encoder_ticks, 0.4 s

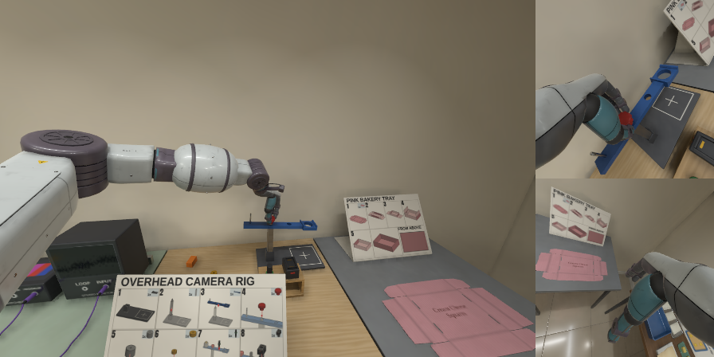R joints 35 94 15 101 91 -75 13, 619 -606 1246, 0 0 -100, 100 0 0, 119, tips 21 -13 152, 30 130 154, 6 130 155. L joints 140 50 -122 92 76 -51 50, 864 318 1054, -2 3 -100, -100 -3 1, 30, tips 23 -32 153, 30 -82 155, 6 -83 154. Torso joints 449. Base. Head 25 17. Camera 216 40 1450, 87 40 -30, 42 -91 0
2441,3121,2215,3200,3085,1190,2193,119,21,-13,152,30,130,154,6,130,155,3644,2613,662,3092,2918,1464,2618,30,23,-32,153,30,-82,155,6,-83,154,449,0,0,2048,2327,2245

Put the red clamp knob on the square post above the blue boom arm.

2438,3123,2216,3200,3086,1192,2193,119,21,-13,152,30,130,154,6,130,155,3557,2653,780,3018,3171,1519,2075,15,24,-49,149,29,-70,152,7,-78,153,449,0,0,2048,2327,2245
